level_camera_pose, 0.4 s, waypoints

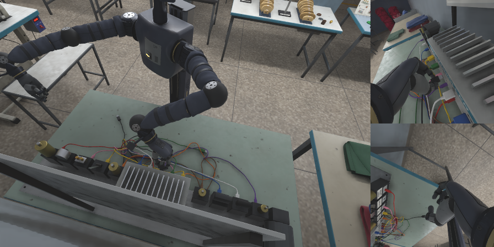R -679 709 619, 84 34 -41, -31 94 15, 10, tips 18 29 107, 18 65 108, 6 43 74, -10 41 66, -22 40 59. L -60 748 286, -2 94 -34, -96 8 28, 4, tips 16 -33 125, 16 -60 125, 7 -45 62, -10 -43 56, -22 -41 51. Base. Camera 862, 4 82 57, 100 -5 0
R330677405584534459469594515010t500500500i500500500m500500500r500500500l500500500 L485687321498594466404508528004t500500500i500500500m500500500r500500500l500500500 B500500500

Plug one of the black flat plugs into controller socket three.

Rt500500499i500501500 L485687321498594467404508528000t500487496i502512496l501500501
